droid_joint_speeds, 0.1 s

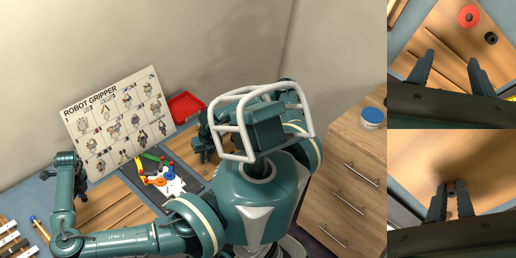R joints 82 47 -101 116 -102 78 -88, 391 -176 22, 0 0 -100, -37 -93 0, 15. L joints 84 60 -85 94 -93 90 -115, 479 337 108, 0 0 -100, 51 -86 0, 52. Torso joints 378. Base. Camera -429 694 1386, 51 -49 -71, -67 -74 3

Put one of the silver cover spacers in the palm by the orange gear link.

[0.09, 0.03, 0.06, 0.06, 0.11, 0.10, 0.00, 0.93, 0.00, 0.00, 0.00, 0.00, 0.00, 0.00, 0.00, 0.52, 0.001, 0.000, 0.000, 0.00]
